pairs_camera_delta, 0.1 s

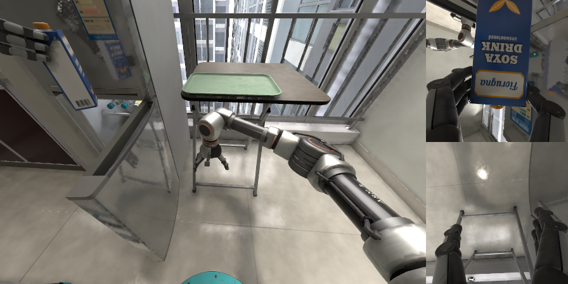R -9 114 667, 0 75 66, -100 -5 5, 126, tips 0 -75 145, 23 74 147, 0 74 147, -23 74 147. L -425 -247 357, 77 2 64, -52 -56 64, 82, tips 0 53 145, 23 -47 147, 0 -46 147, -23 -46 147. Camera 1009, 0 -75 -66

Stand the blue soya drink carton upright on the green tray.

R: position x=+0 y=+0 z=-1 rotation rx=+0.1 ry=+0.0 rz=+0.0 | L: position x=+50 y=+0 z=-18 rotation rx=+0.5 ry=-4.2 rz=-4.4 grip=-15 thumb thumb_x=+0 thumb_y=-32 thumb_z=-3 index index_x=+0 index_y=+16 index_z=-1 middle middle_x=+0 middle_y=+16 middle_z=-1 ring ring_x=+0 ring_y=+16 ring_z=-1
